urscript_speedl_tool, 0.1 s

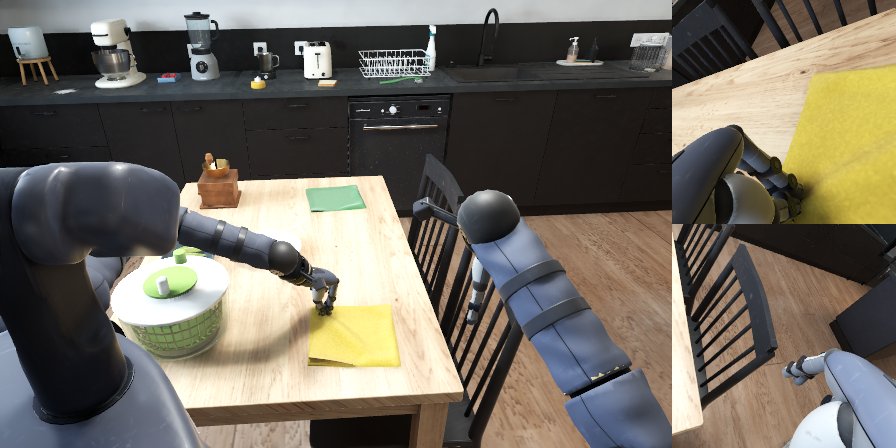R 242 465 576, 0 100 0, 66 0 75, 96, tips 15 -12 123, 24 105 124, 6 106 125, -10 40 66, -21 39 60. L -36 721 860, 1 100 1, -72 1 -69, 0, tips 15 -40 125, 24 -49 125, 7 -48 126, -10 -40 66, -21 -39 59. Camera 1488, -1 49 87, 100 1 0

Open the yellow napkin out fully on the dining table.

speedl(in_tool([0.000, 0.000, 0.000, 0.00, 0.00, 0.00]), a=5) # right
rq_move(0) # right
set_thumb([0.000, 0.000, 0.000]) # right
set_index([0.000, 0.000, 0.000]) # right
set_middle([0.000, 0.000, 0.000]) # right
set_ring([0.000, 0.000, 0.000]) # right
set_little([0.000, 0.000, 0.000]) # right
speedl(in_tool([0.000, 0.000, 0.000, 0.00, 0.00, 0.00]), a=5) # left
rq_move(255) # left
set_thumb([-0.001, -0.009, -0.002]) # left
set_index([0.000, 0.000, 0.000]) # left
set_middle([0.000, 0.000, 0.000]) # left
set_ring([0.000, 0.000, 0.000]) # left
set_little([0.000, 0.000, 0.000]) # left
